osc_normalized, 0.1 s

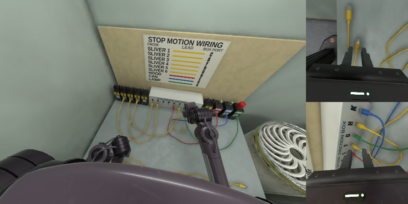R 512 -130 132, 61 11 -78, -72 -34 -61, 26. L 216 213 44, 1 25 -97, 100 -4 0, 22. Base. Head 10 52. Camera 127 14 679, 61 11 -79, 17 -98 0

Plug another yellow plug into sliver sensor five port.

[-0.150, -0.233, -0.105, -0.037, 0.100, -0.093, 0.52, 0.000, 0.000, 0.000, 0.000, 0.000, 0.000, 0.60, 0.000, 0.000, 0.000, 0.000, 0.000]
